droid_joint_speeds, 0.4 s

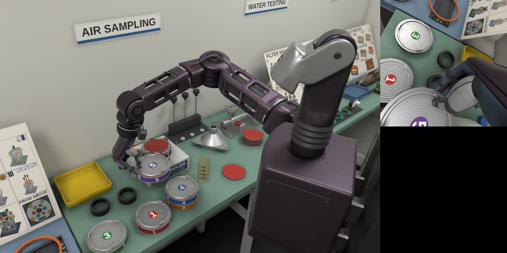R joints 108 23 -110 93 102 -66 22, 487 -19 925, -31 -30 -90, 64 64 -43, 7, tips 12 27 105, 21 46 106, 5 47 105, -8 35 47, -18 35 43. Torso joints 584. Base. Camera 47 478 1487, 39 -75 -54, -88 -47 1

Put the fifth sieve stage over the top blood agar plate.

[-0.10, 0.28, 0.05, -0.46, 0.13, -0.18, -0.97, 1.00, 0.000, 0.000, 0.000, 0.000, 0.000, 0.000, 0.000, 0.000, 0.000, 0.000, 0.000, 0.000, 0.000, 0.000, 0.000, 0.004, 0.000, 0.000, 0.000]
